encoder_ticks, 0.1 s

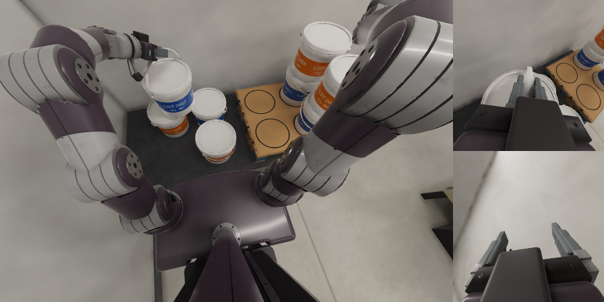R joints 41 -2 4 109 0 -59 86, 426 -501 850, 61 -51 61, 42 -45 -79, 94. L joints 6 22 14 80 -114 -40 90, 640 123 508, 64 -51 -57, -63 -78 0, 21. Torso joints 547. Base. Camera 0 -12 899, 39 -8 -92, -19 -98 0
2510,2031,2098,3290,2045,1371,3030,94,2121,2297,2212,2956,748,1597,3075,21,547,0,0,2048

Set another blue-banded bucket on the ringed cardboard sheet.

2513,2034,2098,3288,2043,1371,3033,94,2119,2297,2211,2955,745,1599,3079,1,547,1,-6,2048
